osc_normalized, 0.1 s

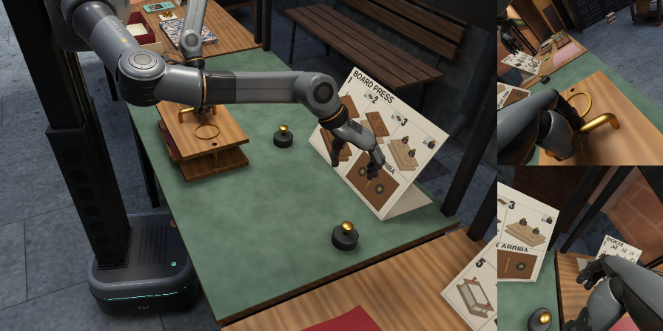R 683 -506 272, 0 0 -100, 95 -33 0, 64, tips 16 7 124, 27 87 125, 6 87 125, -16 87 121. L 308 -33 144, -11 -3 -99, -39 92 1, 0, tips 17 -39 122, 24 -52 125, 6 -49 123, -13 -53 120. Base. Camera 367 -1217 899, 7 76 -65, 99 -10 -1

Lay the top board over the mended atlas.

[0.000, 0.000, 0.000, 0.000, 0.000, 0.000, -0.32, 0.000, 0.000, 0.000, 0.000, 0.000, 0.000, 0.000, 0.000, 0.000, 0.000, 0.000, 0.000, -0.002, -0.002, -0.017, 0.000, 0.000, 0.000, 1.00, 0.000, 0.000, 0.000, 0.000, 0.000, 0.000, 0.000, 0.000, 0.000, 0.000, 0.000, 0.000, 0.000, 0.000, 0.000]
